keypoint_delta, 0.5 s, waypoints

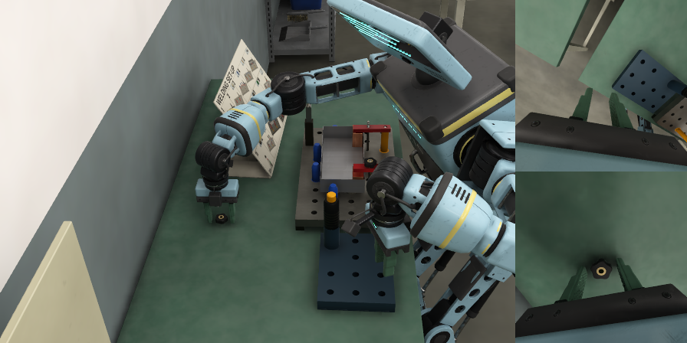R -188 1150 1373, 0 100 0, 99 0 -11, 53. L 188 928 937, -1 100 0, -24 0 97, 31. Base. Camera 1165, -4 59 81, 100 7 0

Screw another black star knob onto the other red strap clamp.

R500499500532500496468500504 B500500500
